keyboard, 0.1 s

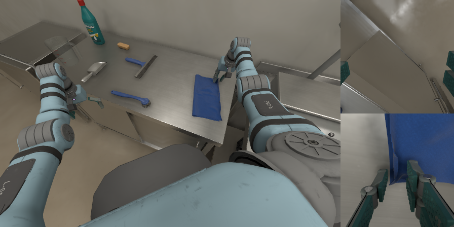R 283 531 579, -4 97 22, -98 -7 16, 26. L -396 525 344, 0 100 0, -93 0 -37, 120. Camera 564, 0 85 53, 100 0 0

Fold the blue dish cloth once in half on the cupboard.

R> f3
